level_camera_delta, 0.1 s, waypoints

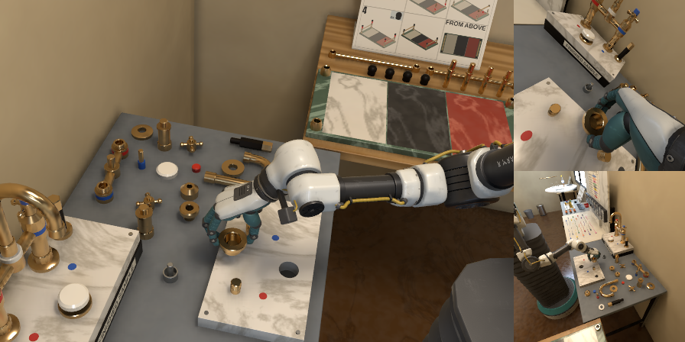R 22 850 704, -1 100 0, -100 -1 0, 49, tips 15 13 124, 24 77 126, 6 77 125, -10 42 56, -22 42 51. Base. Camera 938, 6 69 73, 100 -8 0

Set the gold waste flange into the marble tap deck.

R575499483500507499485t502516498i499492499m500493498r500499501l500500500 B500501500
